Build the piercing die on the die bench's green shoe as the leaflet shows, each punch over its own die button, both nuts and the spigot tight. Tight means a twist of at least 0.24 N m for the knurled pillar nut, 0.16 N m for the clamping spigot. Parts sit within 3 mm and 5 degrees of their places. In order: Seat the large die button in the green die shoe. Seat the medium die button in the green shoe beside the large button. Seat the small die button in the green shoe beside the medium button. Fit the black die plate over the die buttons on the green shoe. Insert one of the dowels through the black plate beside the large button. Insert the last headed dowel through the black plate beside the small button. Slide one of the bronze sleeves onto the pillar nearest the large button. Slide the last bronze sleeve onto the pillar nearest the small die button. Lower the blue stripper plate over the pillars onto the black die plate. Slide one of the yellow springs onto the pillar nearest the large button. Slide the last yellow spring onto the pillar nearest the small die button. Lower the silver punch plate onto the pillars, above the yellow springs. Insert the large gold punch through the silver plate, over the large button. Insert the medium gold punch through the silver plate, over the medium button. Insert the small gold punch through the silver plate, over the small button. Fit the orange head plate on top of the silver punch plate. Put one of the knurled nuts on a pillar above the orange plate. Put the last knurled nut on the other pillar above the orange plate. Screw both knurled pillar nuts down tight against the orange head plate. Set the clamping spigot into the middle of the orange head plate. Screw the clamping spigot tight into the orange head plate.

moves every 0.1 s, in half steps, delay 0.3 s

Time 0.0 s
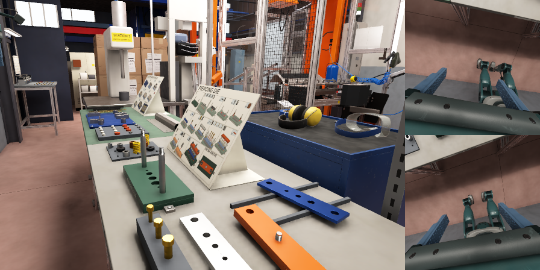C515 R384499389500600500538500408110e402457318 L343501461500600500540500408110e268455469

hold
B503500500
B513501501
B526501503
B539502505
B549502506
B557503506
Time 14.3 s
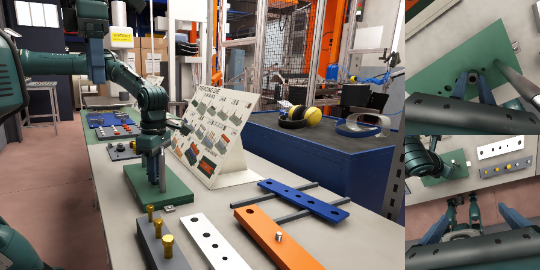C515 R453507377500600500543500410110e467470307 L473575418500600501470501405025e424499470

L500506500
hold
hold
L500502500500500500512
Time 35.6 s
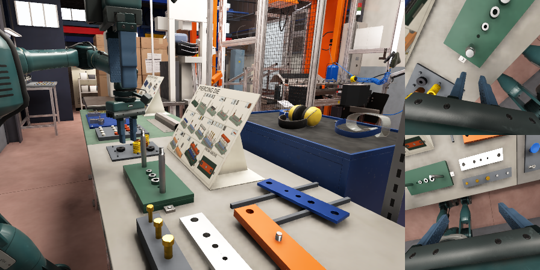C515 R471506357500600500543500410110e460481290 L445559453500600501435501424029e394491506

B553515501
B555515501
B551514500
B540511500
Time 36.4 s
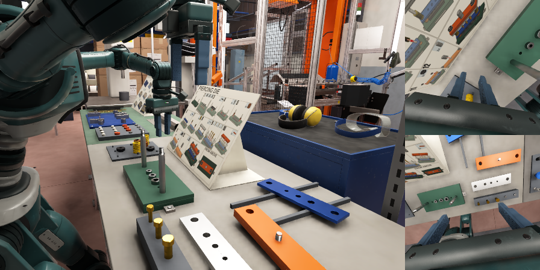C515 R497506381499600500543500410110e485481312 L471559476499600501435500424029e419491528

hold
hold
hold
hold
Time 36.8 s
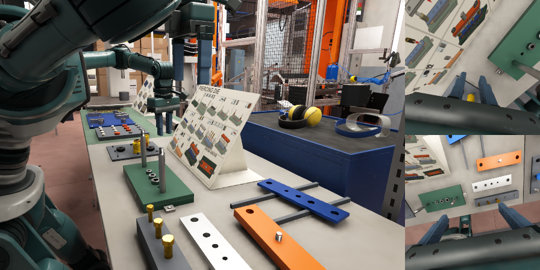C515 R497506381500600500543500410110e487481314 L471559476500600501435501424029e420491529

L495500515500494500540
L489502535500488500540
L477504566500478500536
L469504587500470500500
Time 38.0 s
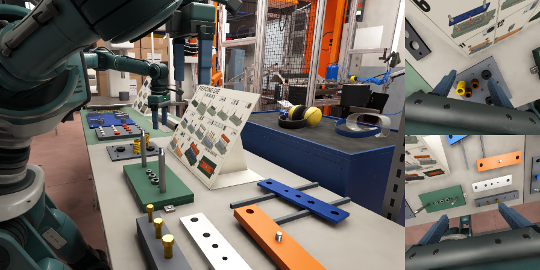C515 R497506381500600500543500410110e487481314 L461560514500600501475500403070e394493540

L559504591502462499500
L568504587500464500500e563504484
L574502586500464500500e580502477
L574506581502464499500e583508470
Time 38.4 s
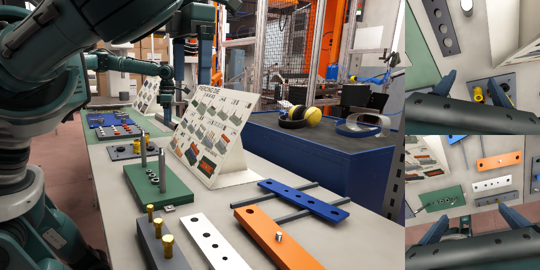C515 R497506381500600500543500410110e487482314 L467561535499600501504501400070e393495541

L564522569502464499500e578520466
L550538551502466499500e569528467
L530544529502476499500e544524475
L514540510502486499500e522518486
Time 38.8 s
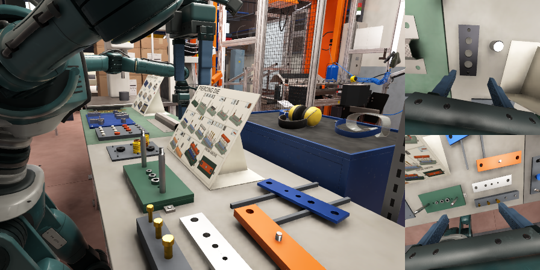C515 R497506381500600500543500410110e487481314 L481562553499600500530501405070e408496536

L504524500e502514496
Le497506499
L502502499
hold
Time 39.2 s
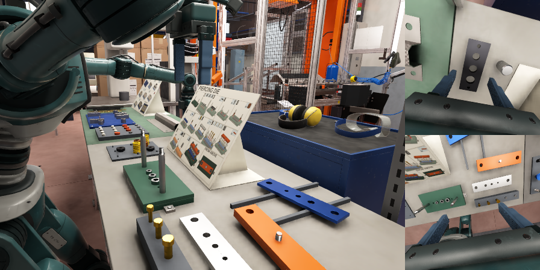C515 R497506381500600500543500410110e487482314 L486570559499600501544501410070e418501531

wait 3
L500512500
L500526500
L500542500
L502550499
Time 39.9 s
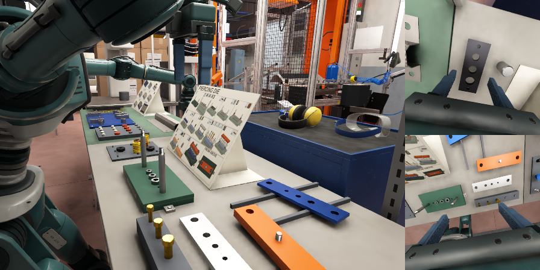C515 R497506381500600500543500410110e487482314 L486571558499600501544501410070e418502531

L502546499
L500534500
L500518500
hold
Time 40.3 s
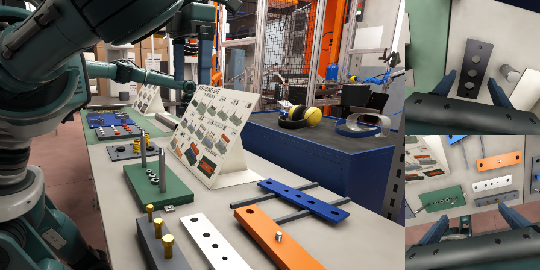C515 R497506381500600500543500410110e487482314 L486579558499600501544501410070e420506530

hold
L497500499500500500472
hold
hold
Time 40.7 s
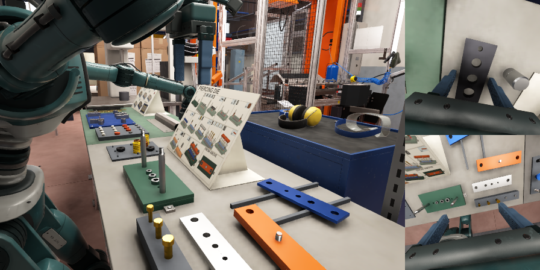C515 R497506381500600500543500410110e487482314 L486583558499600501544502410070e421509529

hold
hold
hold
hold
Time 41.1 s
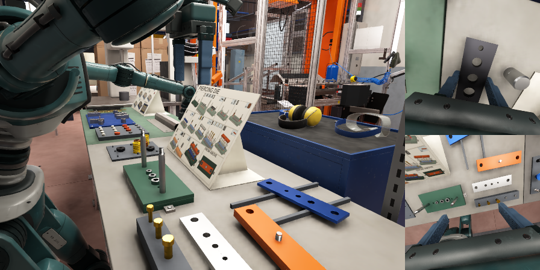C515 R497506381500600500543500410110e487482314 L486583558499600501544502410056e420508529

hold
L503484501500502500500
L503462501500508500500
L503426501500526500500
L500396500500544500500e486444511
L500380500499556498500
L500380500499562498500
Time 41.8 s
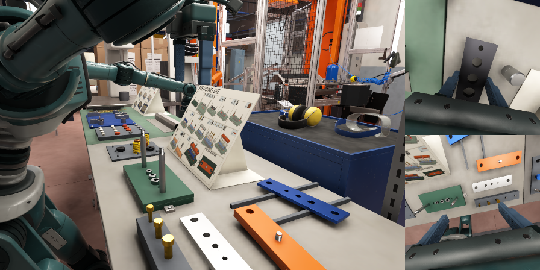C515 R497506381499600500543500410110e487482314 L486579558499600501540501408056e420507530

L500380500500564500500
L498380501502562499500
L499380498502562499500e502444492
L498382497500562500500
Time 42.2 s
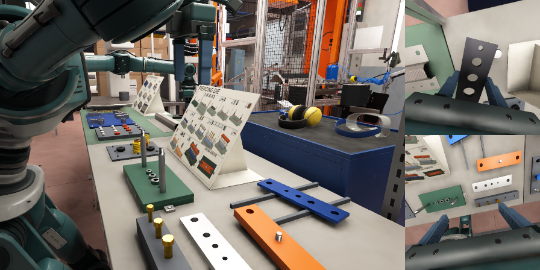C515 R497506381500600500543500410110e487481314 L487555558499600500499500400056e417496532

L498386489500564500500
L495396480500566500500
L489414467502566499500
L484432451502566499500
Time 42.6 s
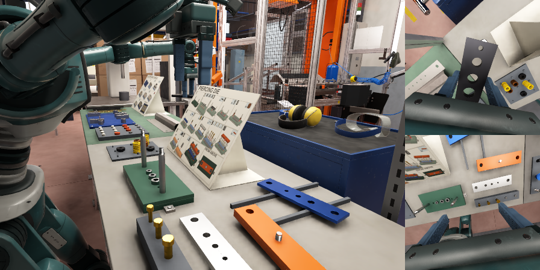C515 R497506381499600500543500410110e487482314 L486531558499600500456500410056e417486530

L478452434500566500500e461476513
L473470418500564500500e458482516
L468488402501564502500e459494518
L464502393500564500500e464502518
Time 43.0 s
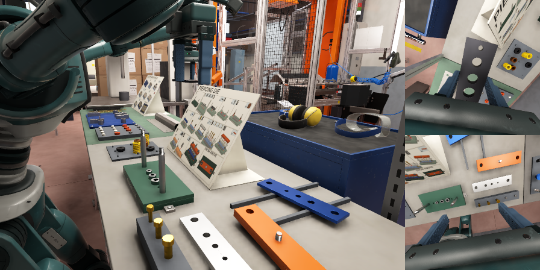C515 R497506381499600500543500410110e487482314 L484515550500600501419500441056e415478530

L465510390498564501500e471504513
L465512390498562501500e482504509
L467510386498562501500e495502503
L472512386498562501500e506502499
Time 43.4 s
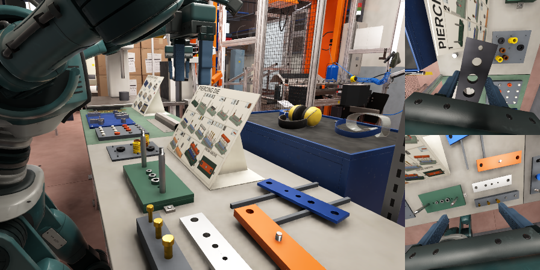C515 R497506381499600500543500410110e487481314 L478513530500600501401500485056e406477533

L477512383498564501500e517502494
L480512383498564501500e528496488
L482512384498562501500e538494481
L485512385498562501500e548494475
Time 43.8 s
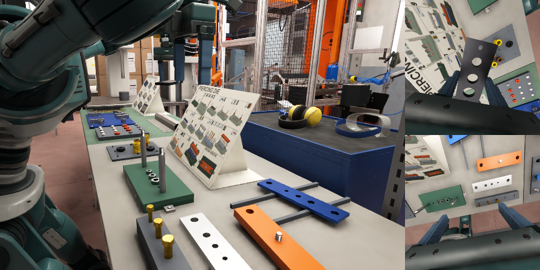C515 R497506381500600500543500410110e487481314 L472516506500600501405500530056e404477534

L488512382500562500500e557494467
L492510380500564500500e565494460
L496510383498564501500e570494450
L500510382498562501500e573496443
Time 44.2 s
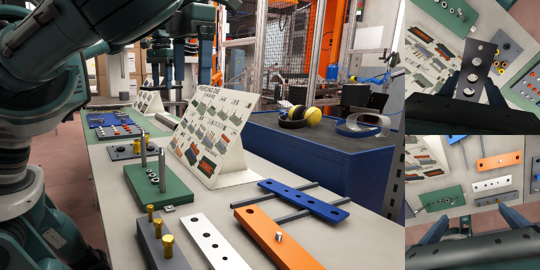C515 R497506381500600500543500410110e487481314 L469519482500600501428500570056e411476531

L501512384498562501500e572498437
L502512386500562500500e571500428
L501520391500562500500e565506427
L502528400500564500500e559514428
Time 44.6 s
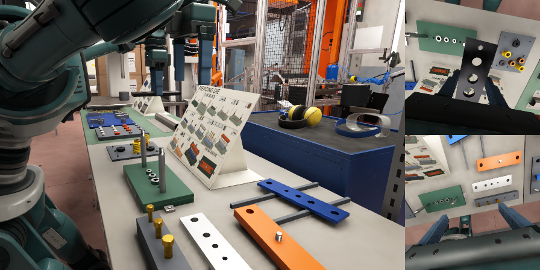C515 R497506381500600500543500410110e487481314 L469522457500600501467500594056e426475521

L502542416498566501500e549524439
L502558431498566501500e541536449
L502576450500566500500e533548463
L503588467500564500500e525554475
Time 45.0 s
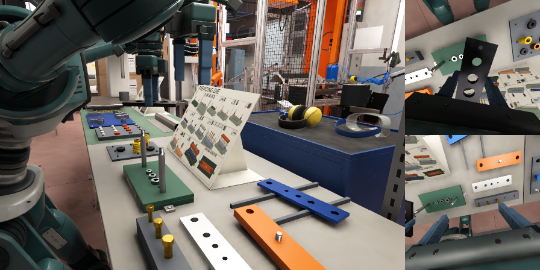C515 R497506381500600500543500410110e487481314 L469527435500600501513499599056e440477506

L501600483500564500500e515556491
L501608494500562500500e509562499
L500608500500560500500e506562501
L500602500500556500500e504554500
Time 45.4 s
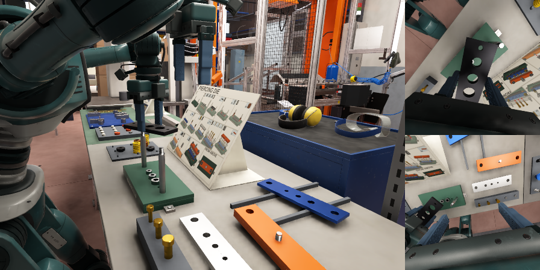C515 R497506381500600500543500410110e487481314 L470544425500600501558499582056e447486497

L498578501500540500500e503540493
L498550501500522500500e501524497
L501524502
hold
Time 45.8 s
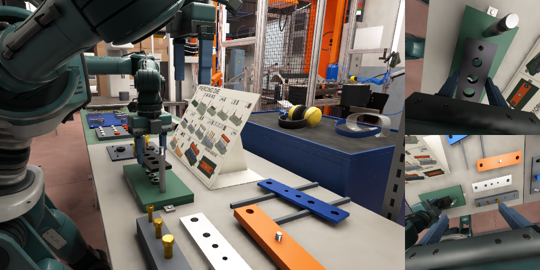C515 R497506381500600500543500410110e487482314 L470567425500600501586499550056e449499496

L498498501500500500500
hold
L500496500
L502500499
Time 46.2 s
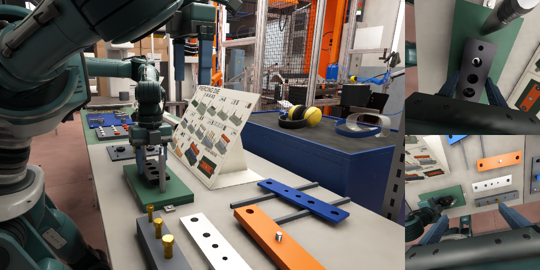C515 R497506381500600500543500410110e487481314 L470572425500600501589499545056e449502495

L501504497
L499506498
L499506498
L501506497
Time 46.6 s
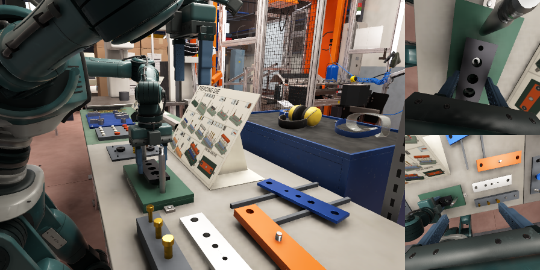C515 R497506381499600500543500410110e487481314 L470573425500600501589499545056e449503495

L501506497
L500506500
L498508501
L500508500501500502500
